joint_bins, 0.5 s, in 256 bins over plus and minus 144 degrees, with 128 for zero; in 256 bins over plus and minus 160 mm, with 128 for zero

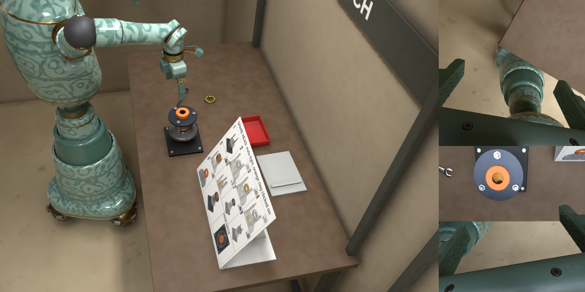R joints 12 129 -16 115 147 -82 34, 330 -463 320, 1 0 -100, 0 -100 0, 110. L joints 133 47 -118 121 142 -94 99, 379 204 305, -1 -1 -100, 9 -100 0, 110. Torso joints 393. Base. Camera -62 -1553 1290, 32 59 -74, 90 -43 5

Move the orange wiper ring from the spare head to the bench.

128 128 128 128 128 128 128 255 128 128 128 128 128 128 128 255 128 130 51 125
